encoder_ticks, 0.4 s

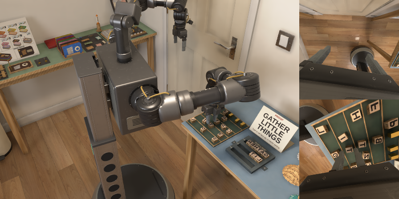R joints 99 15 -113 111 -68 1 -89, 458 -113 50, 0 0 -100, 100 6 0, 31. L joints 124 48 -121 93 -84 21 130, 524 426 225, 0 0 -100, 0 -100 0, 110. Torso joints 680. Base. Camera -189 -1001 1070, 25 73 -63, 93 -36 -4
3170,2217,761,3307,1278,2054,1033,31,3456,2596,666,3111,1096,2292,3531,110,680,0,0,2048

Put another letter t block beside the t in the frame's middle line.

3135,2211,745,3287,1292,2021,1017,31,3456,2597,666,3112,1095,2292,3531,110,680,0,0,2048
